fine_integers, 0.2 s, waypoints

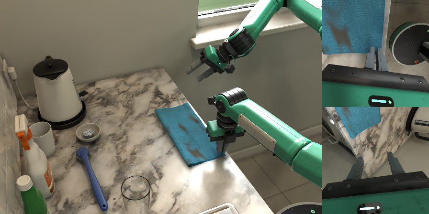R 482 -533 1053, 63 -34 -70, 75 0 67, 56. L 516 -253 937, -1 -7 -100, -99 14 0, 5. Camera 964 336 1697, -28 -72 -63, -93 37 0
48189,-53271,105253,17904,15617,3477,5618,51637,-25340,93730,20267,-23322,711,531

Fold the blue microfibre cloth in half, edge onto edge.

48201,-53311,105222,17906,15618,3481,5618,51485,-25289,92998,20261,-23327,715,765
